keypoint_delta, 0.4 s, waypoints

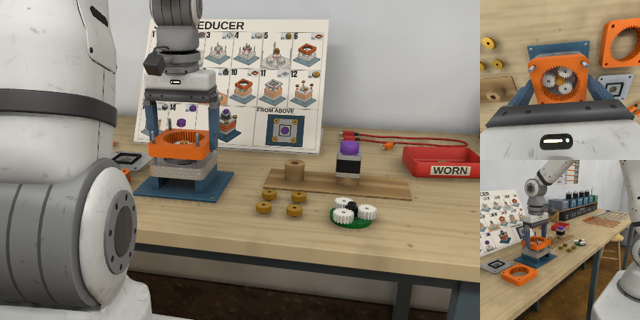R -101 249 763, 0 100 0, -98 0 22, 97. Base. Camera 334, 0 35 94, 100 1 0

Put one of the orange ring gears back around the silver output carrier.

R500506500495499501505499499
